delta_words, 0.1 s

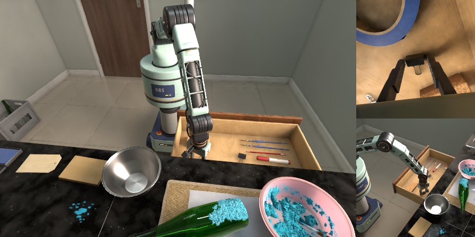R 64 678 496, 0 100 0, -83 0 55, 44. Camera 683, -2 65 76, 100 3 0

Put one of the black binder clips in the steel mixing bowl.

R right 0 close 24
